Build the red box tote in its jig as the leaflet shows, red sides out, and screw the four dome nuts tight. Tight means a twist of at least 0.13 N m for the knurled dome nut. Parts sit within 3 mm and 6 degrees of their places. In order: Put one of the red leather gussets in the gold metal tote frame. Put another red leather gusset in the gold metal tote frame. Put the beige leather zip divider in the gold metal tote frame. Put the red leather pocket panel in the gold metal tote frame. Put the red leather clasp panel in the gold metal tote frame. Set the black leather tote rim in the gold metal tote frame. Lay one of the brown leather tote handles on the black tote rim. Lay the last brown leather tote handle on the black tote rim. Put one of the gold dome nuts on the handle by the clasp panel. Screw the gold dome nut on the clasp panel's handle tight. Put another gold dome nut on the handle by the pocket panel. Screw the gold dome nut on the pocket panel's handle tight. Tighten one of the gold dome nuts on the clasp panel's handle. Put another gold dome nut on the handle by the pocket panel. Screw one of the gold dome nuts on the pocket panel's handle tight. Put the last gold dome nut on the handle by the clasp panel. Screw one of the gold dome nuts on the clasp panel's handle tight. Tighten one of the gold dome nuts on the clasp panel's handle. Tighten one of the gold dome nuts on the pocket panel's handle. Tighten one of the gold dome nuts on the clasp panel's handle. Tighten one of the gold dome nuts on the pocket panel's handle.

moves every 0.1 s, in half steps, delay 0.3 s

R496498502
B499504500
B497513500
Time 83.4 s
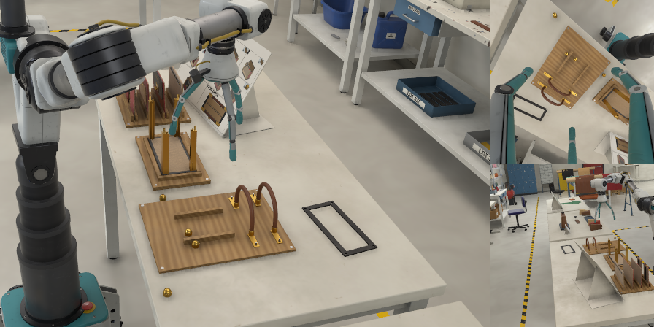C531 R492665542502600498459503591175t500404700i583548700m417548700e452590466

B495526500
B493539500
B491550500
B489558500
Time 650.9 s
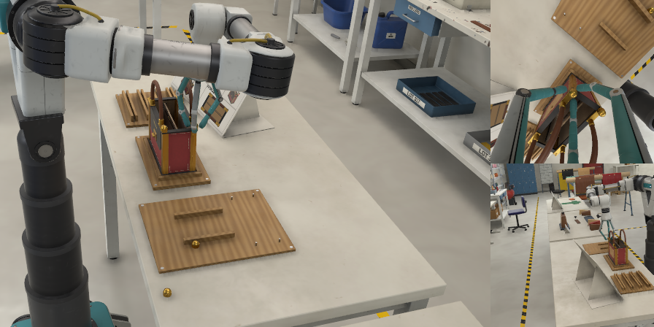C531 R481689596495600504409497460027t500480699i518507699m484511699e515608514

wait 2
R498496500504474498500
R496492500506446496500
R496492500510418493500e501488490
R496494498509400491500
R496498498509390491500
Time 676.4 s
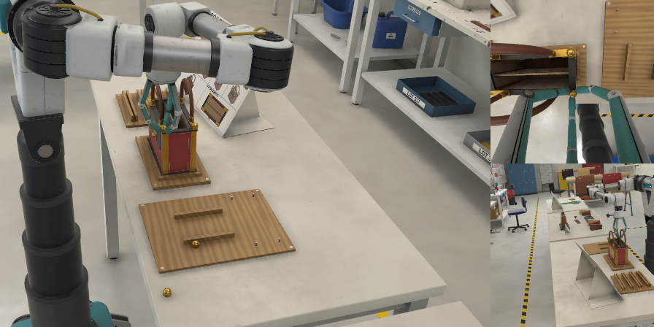C531 R463688591500600510473509404013t500488698i513507699m489506698e515606518

hold
hold
R496500500t500508497i486493495m512494496
R496500500500508500500t500509497i485492494m513494495
R496500500500548504500
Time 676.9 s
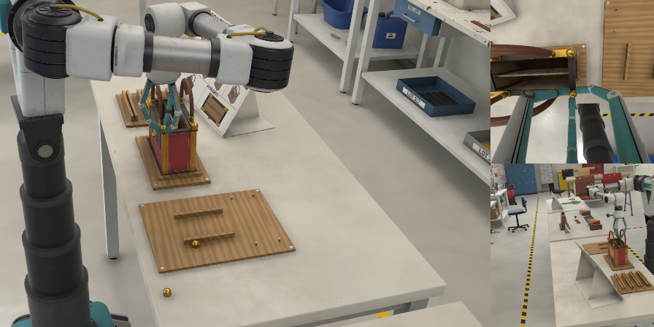C531 R463688592500600510472509405013t500488699i513507699m489506699e515606518

R496500500500592506500
R494500502499628510500i484493494e499520492
R494500502499634510500t500510496i480494493m513491494
R496500502499602508500i479498493m509490495
R496500500t500512495i475500492m508487495
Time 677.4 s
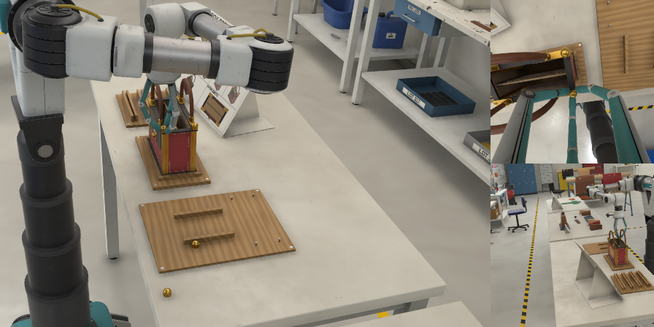C531 R462688591500599510453509412012t500488698i514505699m491507698e515608518

Rt500514495i474500491m509483494
Rt500514495i474500492m510481493
R494498502500502500500i474501492m510480493
Ri474502492m509479493
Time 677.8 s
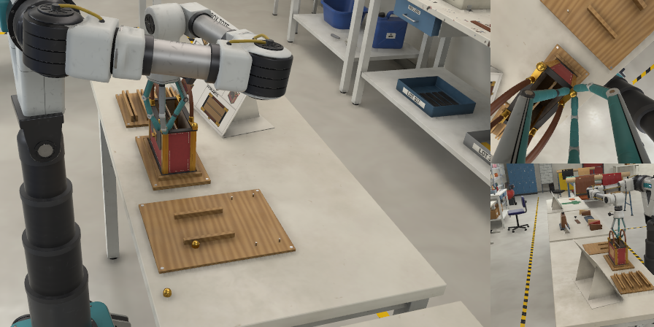C531 R462689589502600509411505455012t500488698i514501698m494510698e515610517

Ri473503492m509478493
Rt501514495i473504492m508477493
Rt501511496i480499494m509485494
Rt500504499i492500498m503493498
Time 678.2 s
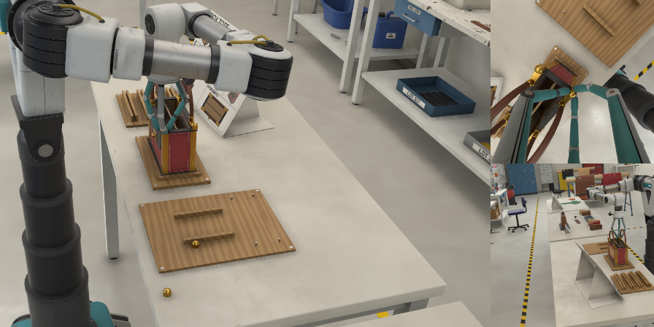C531 R462689589502600509410505458012t500488698i513502698m493510698e515610517

Rt500499500i501499500m501501500
Ri501500500m499501500
Rt500499500i501501500m498501500
Rt500499500i501502500m497501500
Rt500497500i502503500m496502500
Rt500497499i502503499
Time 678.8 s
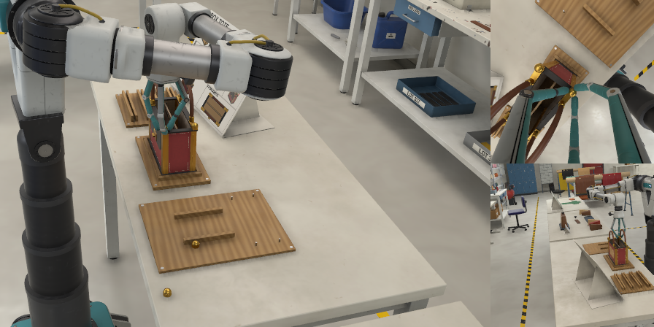C531 R461688589502600509410505458016t500485699i516501699m493510698e515610518

hold
Rt500498500i500503500m496500500
Rt500498501i500504501m495499501
Ri500504501m495499501
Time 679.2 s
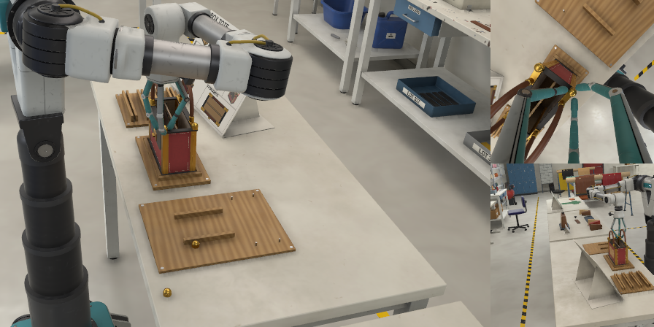C531 R461689589501600509410505458023t500482698i518504698m489512698e515610518

Rt500498501i500503501m497499501
hold
hold
R498498500500452496500m499500500
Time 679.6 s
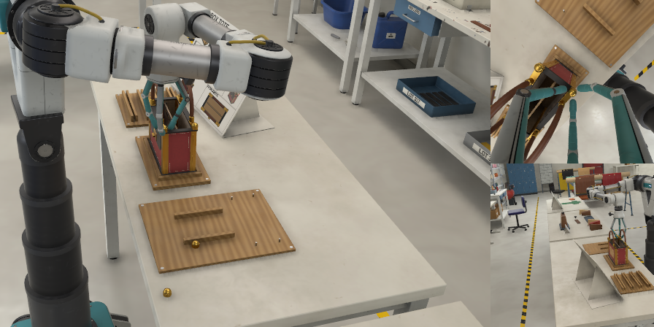C531 R461689589501600509410505458027t500480699i518509699m483511699e515610518

R498498500501406492500
R500496500501366490500
R500496500501362490500
R500496500499396492500
hold
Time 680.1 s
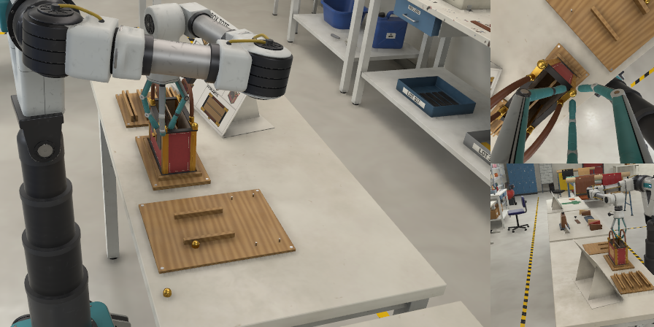C531 R462689590501600509420506441029t500479699i518510699m482511699e515610518

R496498502500476498500
hold
hold
hold
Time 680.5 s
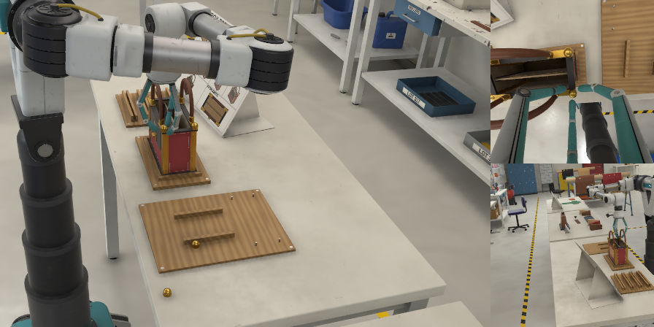C531 R463688591500600510470509405029t500479699i518510699m482511699e515607518

R498498500500502500500t500504500i496498500m503498500
Rt500504499i495497499m505497499
Rt500501500i498500500m501499500
R496500500500502500500t500504500i496498500m503498500
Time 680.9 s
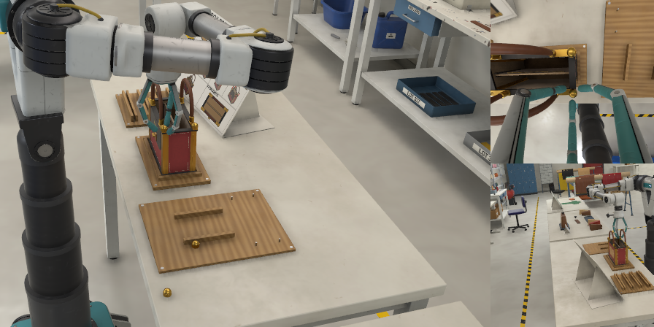C531 R462688592500600510473509404029t500479699i518510699m482511699e515607518

Rt500503501
R496500500500502500500t500504500i496498500
R496500500500502500500t500504500i501500500m503498500
Rt500502499i496498498m502499499
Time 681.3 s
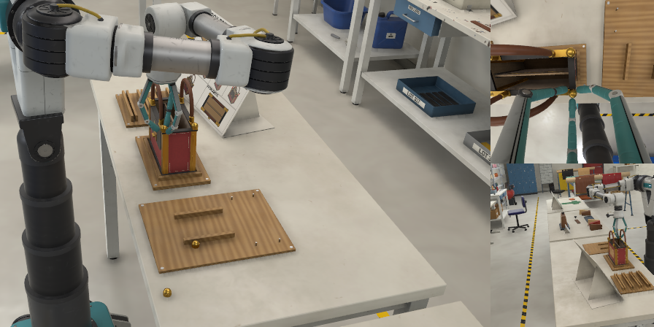C531 R463688591500599510472509404020t500484699i514508699m486508699e515607517

R498500502500502500500t500506498i491495497m507496498
Rt500509497i486492495m511493496e502494494
Rm511494496
R496498500
hold
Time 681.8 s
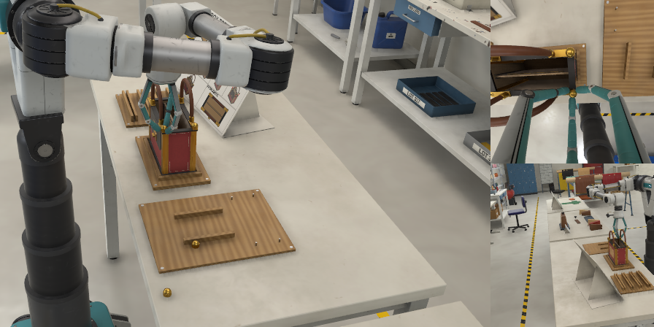C531 R463688591500599510471510405015t500487699i513507699m488507699e515607517

hold
Rt500510496i484492494m514493494
R496500500500508500500t500517493i475486489m523488489
R496500502498538502500t500520492i472484487m526486488
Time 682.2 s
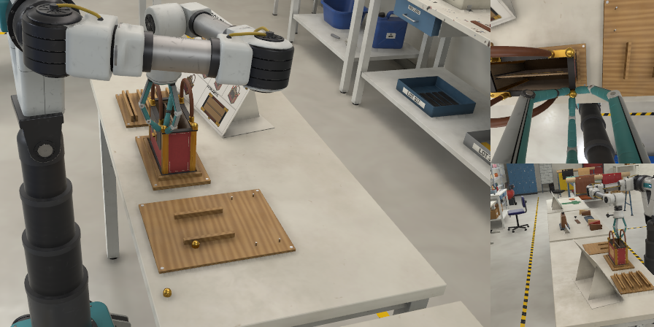C531 R463688591500599510470510405013t500488699i512507699m489506699e515606517

R496500502498574504500m526486487
R494498502499600508500i471485486
R494498502501608508500i469488486m524485488
R496498500500580506500i467491486m521483489
R496498500500546502500i465495486m518480489
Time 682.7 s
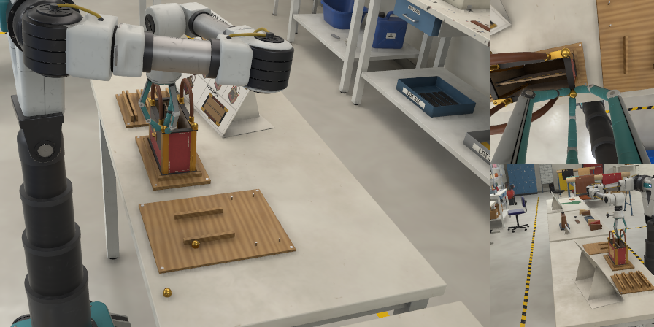C531 R463688591500600510455509411011t500489698i513504699m491506698e515607518

R496498498i464498487m516478490
Ri463499486m515477489
R496498498i463500486m515475489
hold
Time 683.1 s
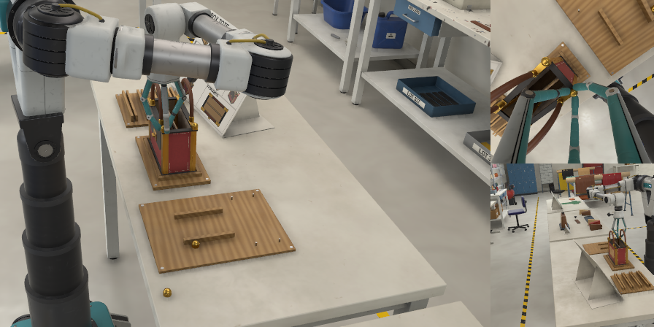C531 R462688590501600510419507442012t500489698i516499699m496510697e515610517

Ri466502487m517472487
hold
Ri465504487m517471487
hold
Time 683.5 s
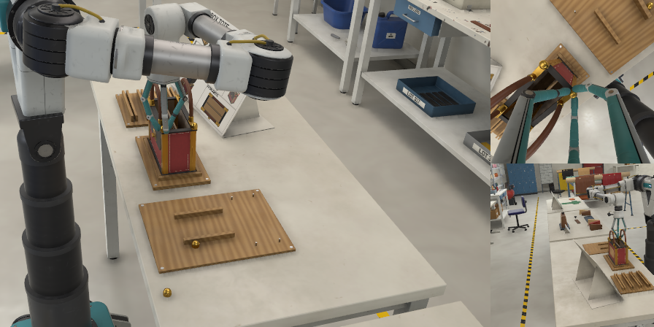C531 R462689589502600509417507444011t500489698i512500698m492510698e515610517

Rt501518493i465505488m517469487
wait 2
Rt501523491i492479493m519479488
Rt500492504i527501511m495513505
Rm494516506
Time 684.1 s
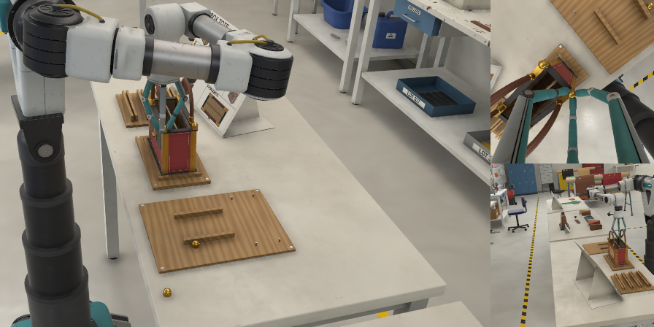C531 R462688590502600510418507444011t500488698i492511693m490502697e515610518

Ri524504510m494519508
Ri527504510m494520506
Ri529503510m497510503
R500506494498500500500i532502509m498508501
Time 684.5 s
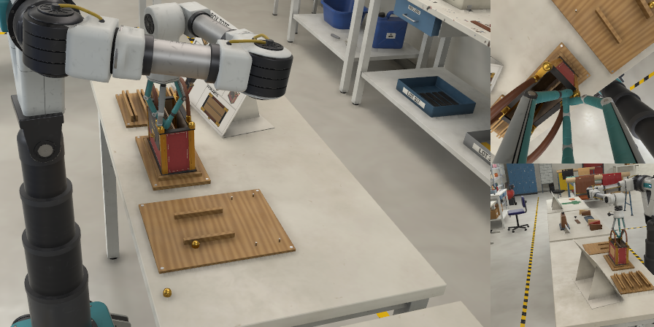C531 R462688590502599510418507444009t500494697i486504691m491491696e515610518

Ri535502510m498507501
Ri538502510
Ri538505510m496508502
Ri540505510m495509502
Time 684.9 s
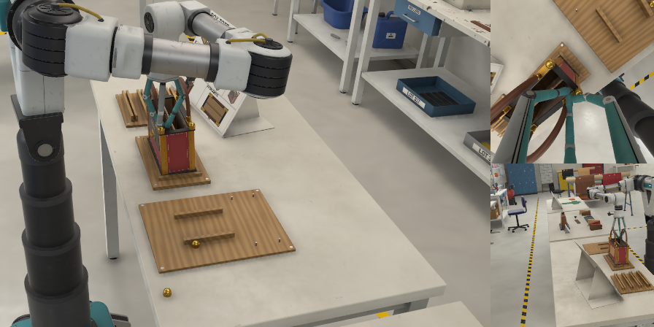C531 R462688591501599510418507444007t500488699i492506693m492497698e515610517

Ri542505510
Ri543505510
Ri544504510
Ri545503509
